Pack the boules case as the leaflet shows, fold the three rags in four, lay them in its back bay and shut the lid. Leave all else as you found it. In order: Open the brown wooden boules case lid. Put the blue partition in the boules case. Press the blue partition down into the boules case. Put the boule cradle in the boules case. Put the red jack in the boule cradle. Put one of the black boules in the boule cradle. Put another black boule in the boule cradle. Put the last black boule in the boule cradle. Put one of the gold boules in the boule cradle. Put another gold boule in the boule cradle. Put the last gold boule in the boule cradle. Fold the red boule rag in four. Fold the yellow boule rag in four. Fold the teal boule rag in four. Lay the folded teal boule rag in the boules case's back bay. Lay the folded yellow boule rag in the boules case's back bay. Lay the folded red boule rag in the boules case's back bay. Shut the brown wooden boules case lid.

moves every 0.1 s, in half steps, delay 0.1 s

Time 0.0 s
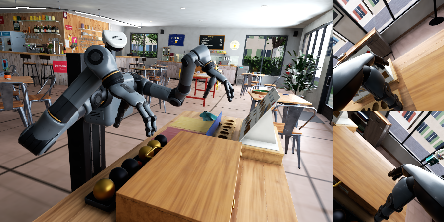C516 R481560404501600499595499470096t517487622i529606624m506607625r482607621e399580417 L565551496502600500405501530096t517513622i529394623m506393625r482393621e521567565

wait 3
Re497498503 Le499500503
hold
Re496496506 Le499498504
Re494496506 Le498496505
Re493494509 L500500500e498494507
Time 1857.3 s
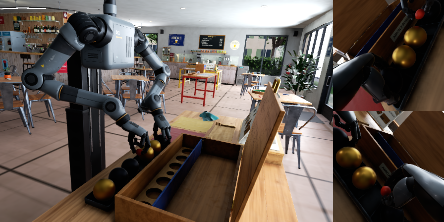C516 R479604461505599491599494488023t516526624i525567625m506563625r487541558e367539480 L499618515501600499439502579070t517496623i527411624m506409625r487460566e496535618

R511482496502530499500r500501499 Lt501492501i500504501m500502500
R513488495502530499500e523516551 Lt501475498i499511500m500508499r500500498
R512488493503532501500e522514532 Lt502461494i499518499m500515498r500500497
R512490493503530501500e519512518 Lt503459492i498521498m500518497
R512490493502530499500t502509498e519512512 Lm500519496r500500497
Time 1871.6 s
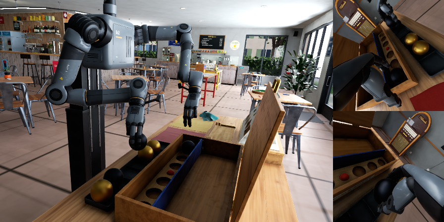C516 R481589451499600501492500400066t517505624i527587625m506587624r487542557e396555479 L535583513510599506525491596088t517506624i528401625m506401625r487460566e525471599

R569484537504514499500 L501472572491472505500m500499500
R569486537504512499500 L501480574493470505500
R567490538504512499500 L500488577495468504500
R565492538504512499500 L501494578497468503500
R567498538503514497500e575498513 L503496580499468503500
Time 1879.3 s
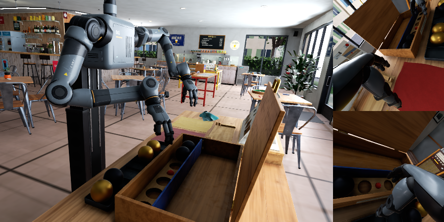C516 R499588454502600503551502414086t517495624i528598625m506598625r487540567e396543445 L538574564501600499454502589090t517506624i528400625m506400625r487460566e491474650

R429506445498478501500i500501500m500501500e410426462
R431512444498480501500t500499500i500501500m500502500e415422471
R431516444496480501500m500501500e423416477
R430518442496478501500t500498500i500501500m500501500
R432516442496478499500t500499500m500501500
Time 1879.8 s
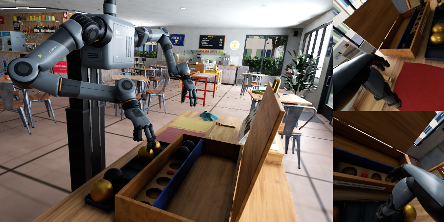C516 R480590439500600501567501426090t516494624i528600625m506600625r487540567e374522438 L538574564501600499454502589090t517506624i528400625m506400625r487460566e491474650

R433514443497480499500t500499500i500501500m500502500
R432514446498478501500m500501500
R434518452496480501500
R448532463496486501500
R466546476498492501500e491504512
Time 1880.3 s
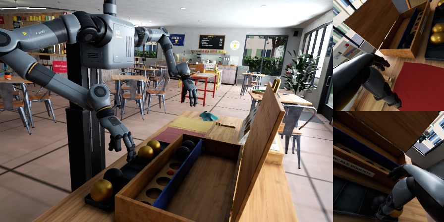C516 R462595425500600499580499441092t516492623i529601625m506601625r487540567e362505439 L538574564501600499454502589090t517506624i528400625m506400625r487460566e491474650

R483556489500496500500e500528513
R495560498e504544518
R503556501e509548518
R503550501e510542516
R503542501e509534514
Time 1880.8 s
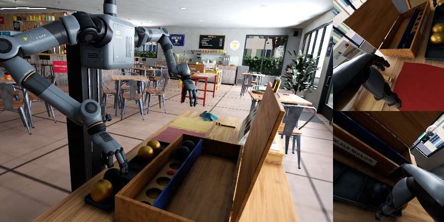C516 R459609423500600498582499443092t516492623i529601625m506601625r487540567e364515442 L538574564501600499454502589090t517506624i528400625m506400625r487460566e491474650

R501534502e507528512
R498524501e502518512
R496514501e501512508
R498506501e499504504
Re501502502
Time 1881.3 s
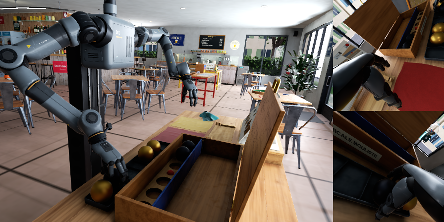C516 R459616424500600498582499443092t516492623i529601625m506601625r487540567e365519445 L538574564501600499454502589090t517506624i528400625m506400625r487460566e491474650

hold
hold
Rt500503500i500497500m500498500
Rt500505500i499494500m500495500
Rt500505500
Rt500504500i500495500m500495500
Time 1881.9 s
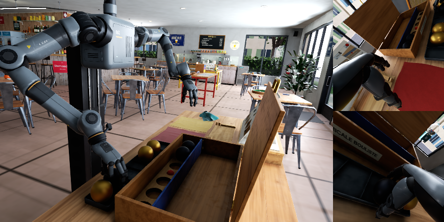C516 R459617424500600498582499443084t517496624i528596625m506598625r487540567e365519445 L538574564501600499454502589090t517506624i528400625m506400625r487460566e491474650

Rt500505500i500495500m500495500
Ri499495500m500495500
Rt500504500i500495500m500495500
Rt500504500i500495500m500495500
Rt500499500i500499500m500495500
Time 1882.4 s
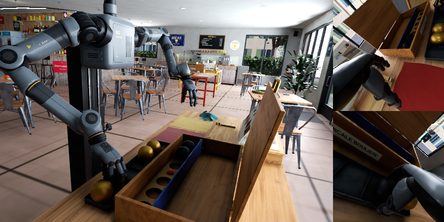C516 R459617424500600498582499443071t517502624i527589625m506590625r487540567e365519445 L538574564501600499454502589090t517506624i528400625m506400625r487460566e491474650

Rt500499500m500495500
Rt500501500i500499500m500500499
Rt501516500i499492500m500495499r500500498
Rt502531498i499485500m500488498r500500497
Rt503541494i498480499m500482497r500500497
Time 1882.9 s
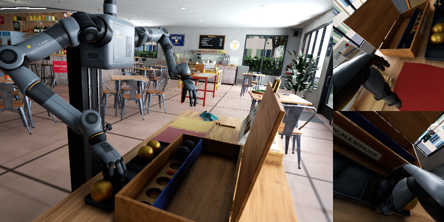C516 R459617424500600498582499443068t517503624i527588624m506587624r487540566e365519445 L538574564501600499454502589090t517506624i528400625m506400625r487460566e491474650

R500492500i498480499m500482497r500500497
R501482502t503540493i498478498m500481496r500500497
R501468502r500500497
R500456500r500500497
R498442501
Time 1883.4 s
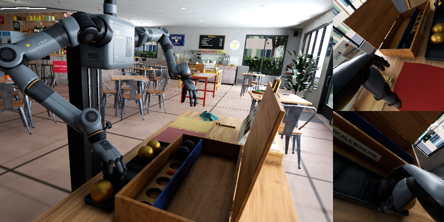C516 R459613424500600498582499443066t516505624i527588625m506587624r487540561e363515444 L538574564501600499454501589090t517506624i528400625m506400625r487460566e491474650

R501434502r500501497e490448478
R500428500e492442477
R503426501e495444481
R514434510500504500500t504539493r500501499e501458480
R530444517502508499500e512482481
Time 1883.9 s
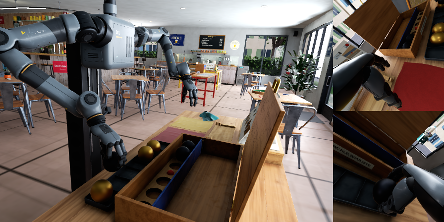C516 R459596424500600498582499442066t516505624i527588625m506587624r487541558e361502439 L538574564501600499454502589090t517506624i528400625m506400625r487460566e491474650

R545462524502516499500e525516480
R557476533502520499500e536544483
R562484537502522499500e544562486
R564484536502522499500
R565484538504524499500
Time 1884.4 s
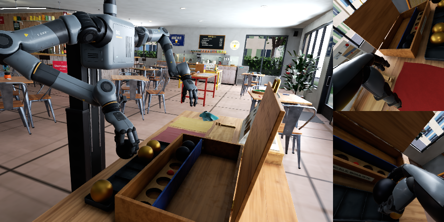C516 R473589431500600500571500429066t516505624i527588625m506587624r487542557e371514435 L538574564501600499454502589090t517506624i528400625m506400625r487460566e491474650

R567482538504524499500
R567484539504522499500
R567488539504522499500
R569494537504522499500
R567498533504522499500
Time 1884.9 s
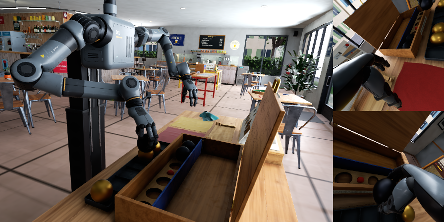C516 R491586441502600503554502416066t516505624i527588625m506587624r487542557e390536438 L538574564501600499454502589090t517506624i528400625m506400625r487460566e491474650

R565502534504522499500
R567502539504524499500t505539493r500501499e591550529
R567502539502524499500e590540531
R566502536502522499500e587534534
R561506533504522499500e578528538
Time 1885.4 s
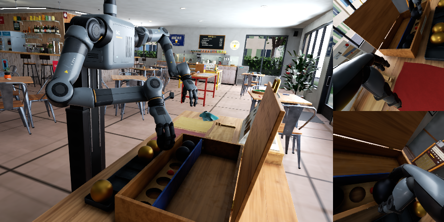C516 R509588451503600505534504406066t516505624i527588625m506587624r486543556e414548447 L538574564501600499454502589090t517506624i528400625m506400625r487460566e491474650

R551514530504520499500e566520536
R535526521502514499500e544510527
R519540510e520506514
R505548502e503504508
R500550500e496504506
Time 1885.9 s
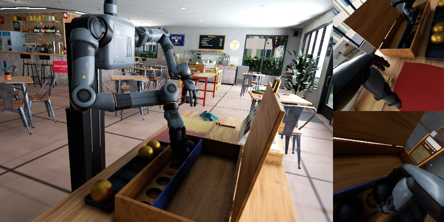C516 R519597457504600507522506403066t517505624i527588625m506587624r486543556e424552453 L538574564501600499454502589090t517506624i528400625m506400625r487460566e491474650

R496546499e493502505
R496542501e495502504
R497536503
R497530503
R498524501
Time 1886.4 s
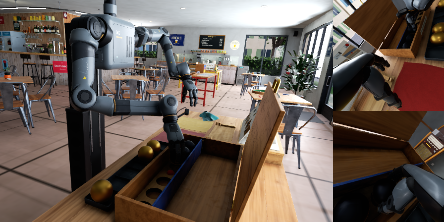C516 R519609457504600507522506403066t517505624i527588625m506587624r486543556e423552455 L538574564501600499454502589090t517506624i528400625m506400625r487460566e491474650

R497518499
R497512499
R500508500
R500504500
hold
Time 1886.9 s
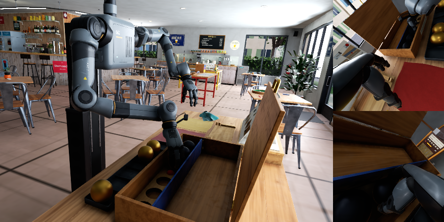C516 R519614456504600507522506403066t516505624i527588625m506586624r486543556e423553455 L538574564501600499454502589090t517506624i528400625m506400625r487460566e491474650

hold
hold
R502504499t502521499i499489500m500490499
Rt501500500i500501500m500500501
Rt500499500m500501500
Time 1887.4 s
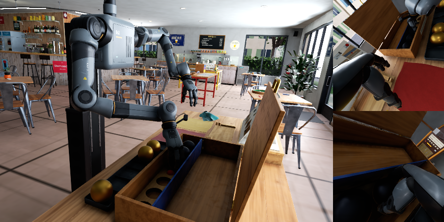C516 R518614457504600507522505403067t516504624i527588625m506586624r486543556e423553455 L538574564501600499454502589090t517506624i528400625m506400625r487460566e491474650

Ri500502500m500502500
Rt501500500i500502500m500502499
Rt501499500i500503500m500503500
Rt501495500i501506500m500507500r500498504
Rt501496500i500504500r500497506
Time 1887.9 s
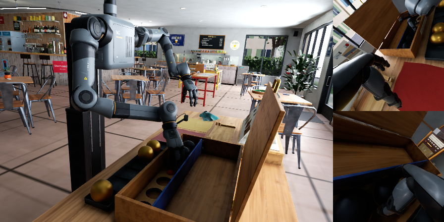C516 R519615457504600507523506403074t516500623i528591625m506590624r486543556e424553455 L538574564501600499454502589090t517506624i528400625m506400625r487460566e491474650

Rt501498500r500498507
Rt500501500m500501500r500499506
Rt500502500r500500504
Rr500500503
hold
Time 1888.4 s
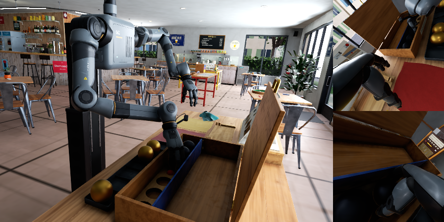C516 R519615457504600507522506403080t517498623i528594625m506595624r487540566e424553455 L538574564501600499454502589090t517506624i528400625m506400625r487460566e491474650

hold
R498488501
R498474501
R498458501
R501446502e500496489
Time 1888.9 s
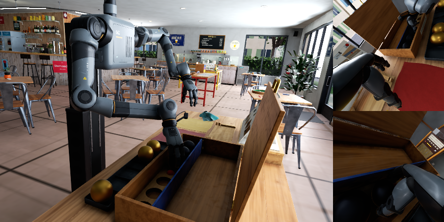C516 R519609457504600507522506403080t517499623i528594625m506595624r487540567e423552455 L538574564501600499454502589090t517506624i528400625m506400625r487460566e491474650

R501434502e504494488
R499426498500498500500i500501500e502494489
R490436489500492500500e486490479
R475452477498484501500t500499500i500501500m500501500
R461470467498476501500
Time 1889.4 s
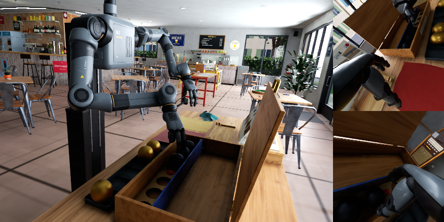C516 R516593455504600507528505404080t517498623i528595625m506595624r487540567e420550450 L538574564501600499454502589090t517506624i528400625m506400625r487460566e491474650

R454482461497470499500i500501500
R452490460497468499500t500499500m500501500
R448490457498470501500i500501500m500501500
R446490458498470501500
R446490458497468499500t500499500i500501500m500501500e424436455
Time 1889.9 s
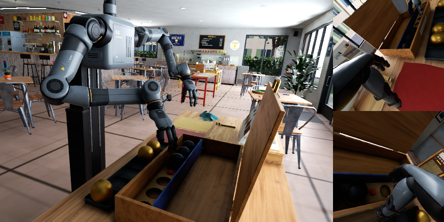C516 R503589444502600505554503416083t517497623i528597625m506597624r487540567e400540438 L538574564501600499454502589090t517506624i528400625m506400625r487460566e491474650

R448488457497468499500
R451488458498470501500t500499500i500501500m500501500
R453490458498470501500m500501500
R453494458497470499500t500499500i500501500m500502500
R451502458497468499500m500501500
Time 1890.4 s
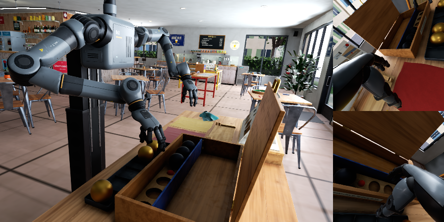C516 R490587432502600503576501435086t516496623i528598625m506598624r487540567e382520429 L538574564501600499454502589090t517506624i528400625m506400625r487460566e491474650

R450510461498468501500t500499500i500501500m500501500
R448512461498470501500
R447514460497470499500t501499500i500501500m500501500
R448512461497470499500
R448508463497470499500m500501500
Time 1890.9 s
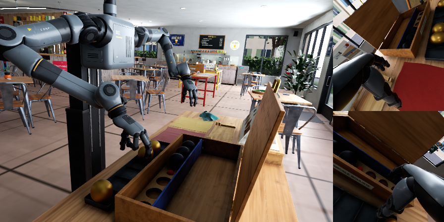C516 R476590422501600502592500460089t517494623i528600625m506599624r487540567e373501427 L538574564501600499454502589090t517506624i528400625m506400625r487460566e491474650

R448506461498470501500m500501500
R452508460498468501500t500499500i500501500m500502500
R452512460498468501500m500501500
R452516460497470499500t500499500i500501500m500501500
R452518460497470499500
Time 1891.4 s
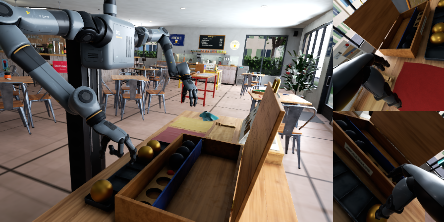C516 R463592412501600500599499488092t517493623i529601625m506601624r487540567e373485425 L538574564501600499454502589090t517506624i528400625m506400625r487460566e491474650

R455520463498472501500
R465532472500478500500
R477544483500488500500
R490550489500494500500
R496554495
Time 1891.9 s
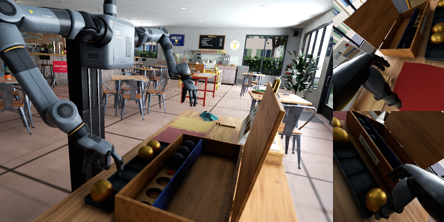C516 R455602405502600499600498505092t517492623i529601625m506601624r487540567e377487423 L538574564501600499454502589090t517506624i528400625m506400625r487460566e491474650

R499552498
R500548500
R500540500
R500534500
R499526498
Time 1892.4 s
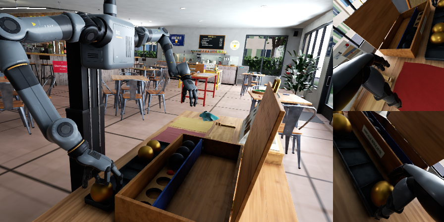C516 R455614405502600499600498506092t517492623i529601625m506601624r487540567e379498423 L538574564501600499454502589090t517506624i528400625m506400625r487460566e491474650

R500518500
R500508500
hold
R500500500
hold
Rt500505500i500497500m500497500
Rt500507500i499494500m500495500
Rt500507500m500495500
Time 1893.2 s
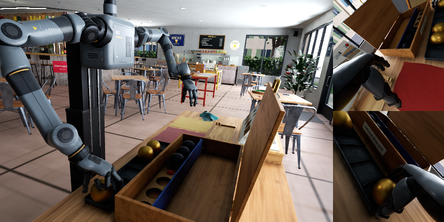C516 R455617405502600499600498505087t517495623i528599625m506599624r487540567e380501423 L538574564501600499454502589090t517506624i528400625m506400625r487460566e491474650

Rt500507500i500495500m500495500
Rt500507500i500495500m500495500
Rt500507500i499495500m500495500
Rt500507500i500495500m500495500
Rt500501500i500499500m500495500
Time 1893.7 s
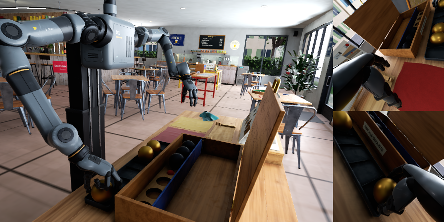C516 R455617405502600499600498505070t517505623i528591625m506591624r487540567e380501423 L538574564501600499454502589090t517506624i528400625m506400625r487460566e491474650

Rt500502500i500499500m500499500
Rt501517500i499492501m500494500r500500499
Rt502532497i499485501m500487499r500500497
Rt503542492i498479499m500481497
Rt503540492r500500497
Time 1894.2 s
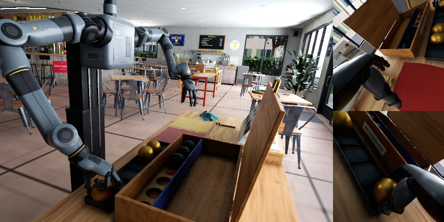C516 R455616405502600499600498505067t517507624i528591625m506590625r487540565e380501423 L538574564501600499454502589090t517506624i528400625m506400625r487460566e491474650

Ri498479499m500481497r500500497
R500492500r500500497
R500484500r500500497
R501468502
R501454502r500501497
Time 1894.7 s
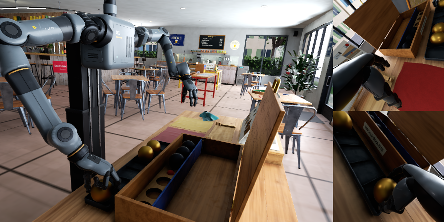C516 R455615405501600499600499505066t516508624i528591625m506590625r487540560e379498423 L538574564501600499454501589090t517506624i528400625m506400625r487460566e491474650

R499442503
R500434500
R502428499t505539492r500501499
R506426498
R514434497498496501500
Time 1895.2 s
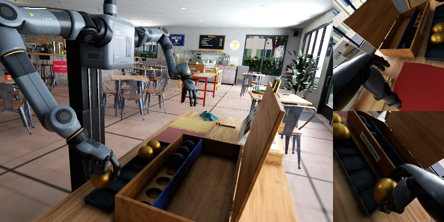C516 R455599404502600499600498505066t516508624i528591625m506590625r487542557e377483422 L538574564501600499454502589090t517506624i528400625m506400625r487460566e491474650

R524446496494490502500
R537460491492482503500
R546472487492478501500
R551478484490476502500
R548482485490476502500
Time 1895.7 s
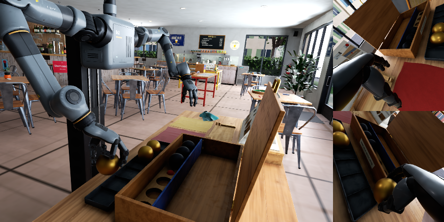C516 R463588402501600493598500519066t517508624i528591625m506590625r487542557e388473418 L538574564501600499454502589090t517506624i528400625m506400625r487460566e491474650

R542486487492478501500e551490484
R539490490492482501500e542496487
R536490489492482501500e532506488
R538492488492482501500
R542496487492482501500
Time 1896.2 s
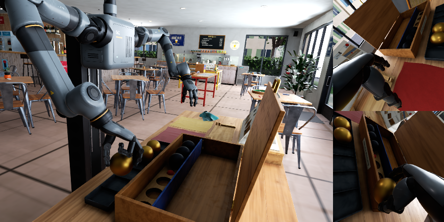C516 R474586398501599485593505537066t517508624i528591625m506590625r487542557e397474415 L538574564501600499454502589090t517506624i528400625m506400625r487460566e491474650

R546498486492480501500
R549498482492478501500
R549504482491476503500
R546510486491476503500
R536520489492480501500
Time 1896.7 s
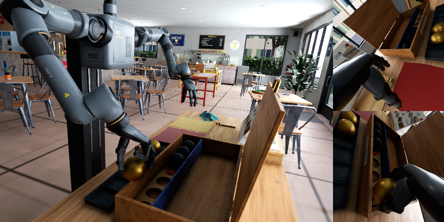C516 R485588393502598478583511554066t517508624i528591625m506589625r487542557e404485412 L538574564501600499454502589090t517506624i528400625m506400625r487460566e491474650

R523532494496490499500
R512542498497496499500
R506546500
R503546501
R501546502
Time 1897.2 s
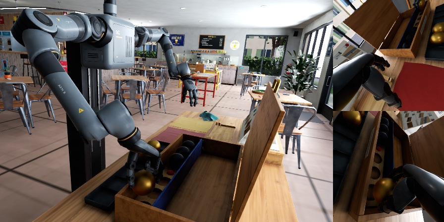C516 R490600392504597475579512560066t517508624i528591625m506590625r487542557e409498412 L538574564501600499454502589090t517506624i528400625m506400625r487460566e491474650

R501542502
R501534502
R501526502
R499522503
R498516501
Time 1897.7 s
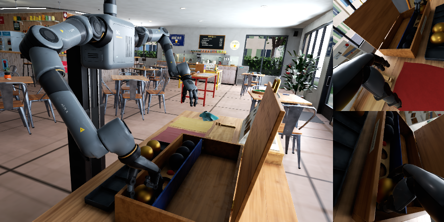C516 R491611392504597475579512560066t517508624i528591625m506590625r487542557e411507414 L538574564501600499454502589090t517506624i528400625m506400625r487460566e491474650

R498512501
R500506500
hold
hold
hold
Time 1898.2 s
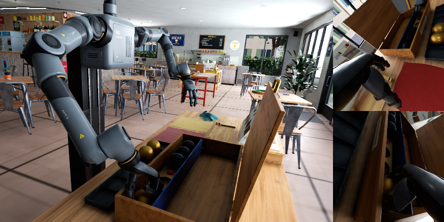C516 R490614392504597475579512560066t517508624i528591625m506589625r487542557e412509415 L538574564501600499454502589090t517506624i528400625m506400625r487460566e491474650

R500500500t501521498i499489500m500490499
Rt500501500i500500501m500499500
Rt500499500i500501500m500501500
Rt500499500i500501500m500502500
Rt500499500i500502500m500502500
Rt500498500i500503500m500503500
Rt500490499i501508500m500507500r500499503
Rt500492500i500505500m500505500r500499505
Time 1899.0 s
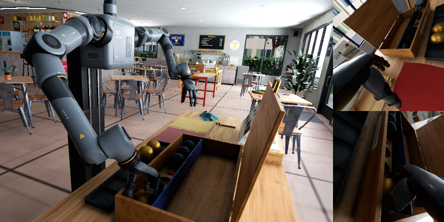C516 R491614392504597475579512560075t517503624i528595625m506593625r487542557e412509415 L538574564501600499454502589090t517506624i528400625m506400625r487460566e491474650

Rt500496500i500501500m500501500r500499505
Ri500497500m500498500r500499506
Rt499501500i500496500
Rr500500503
Rt500501500
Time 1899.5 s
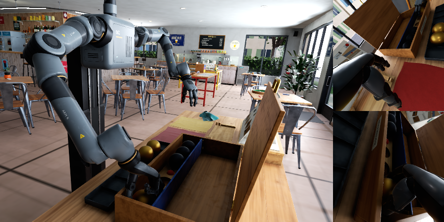C516 R491614392504597475579512560081t517498624i528595625m506595625r487540566e412509415 L538574564501600499454502589090t517506624i528400625m506400625r487460566e491474650

Rr500500501
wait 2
R500488500
R500474500
R500458500
R500444500
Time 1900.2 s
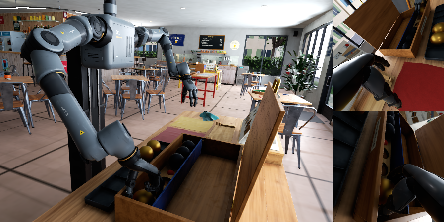C516 R491609392504597475579512560080t517499624i528595625m506595625r487540567e410505413 L538574564501600499454502589090t517506624i528400625m506400625r487460566e491474650

R501430502
R501422508t500499500
R501430527503506501500
R500450547506512500500t500499500i500501500m500501500
R495470568508514497500
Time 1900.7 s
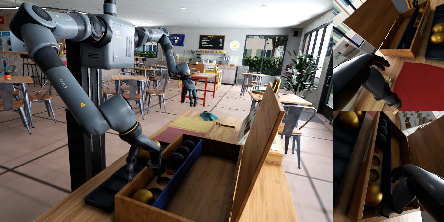C516 R491592397503597476582511557081t517498624i528595625m506595625r487540567e406489412 L538574564501600499454502589090t517506624i528400625m506400625r487460566e491474650

R491482582508518497500t500499500i500502500
R491488586508520499500m500501500
R491490588508518499500t500498500m500502500
R494488589508518497500t500499500
R495488587508518497500t500499500i500501500
